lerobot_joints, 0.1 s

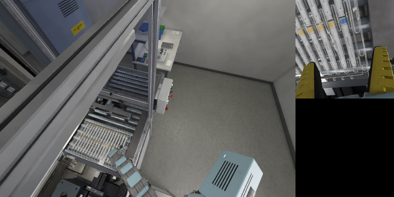R joints -123 35 33 -11 -14 -16 64, 215 630 101, 0 14 -99, 2 -99 -14, 92. Torso joints 427. Base. Camera 167 294 1379, 51 17 -84, 32 -95 0
{"j1.pos": -122.5, "j2.pos": 35.3, "j3.pos": 33.1, "j4.pos": -10.9, "j5.pos": -13.9, "j6.pos": -15.6, "j7.pos": 64.2, "grip.pos": 100, "t1.pos": 426.5, "forward.pos": 0.0, "left.pos": 0.0, "turn_left.pos": 0.0}

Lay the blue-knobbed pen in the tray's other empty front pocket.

{"j1.pos": -121.7, "j2.pos": 35.1, "j3.pos": 32.5, "j4.pos": -11.1, "j5.pos": -13.1, "j6.pos": -15.3, "j7.pos": 64.2, "grip.pos": 100, "t1.pos": 447.5, "forward.pos": 0.1, "left.pos": 0.0, "turn_left.pos": 0.0}
